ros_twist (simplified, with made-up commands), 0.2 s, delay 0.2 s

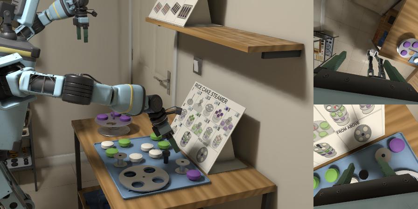R 577 -552 91, 47 -16 -87, -32 -95 -1, 69. L 481 309 404, 0 0 -100, 0 -100 0, 110. Base. Camera -163 -1718 725, 46 83 -32, 88 -48 2

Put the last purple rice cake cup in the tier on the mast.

right_twist: {linear: {x: 0.007, y: -0.188, z: -0.021}, angular: {x: 0.02, y: 0.00, z: -0.70}}
right_gripper: {position: 0.069}
left_twist: {linear: {x: 0.000, y: 0.000, z: 0.000}, angular: {x: 0.00, y: 0.00, z: 0.00}}
left_gripper: {position: 0.110}
cmd_vel: {linear: {x: 0.000, y: 0.000}, angular: {z: 0.00}}
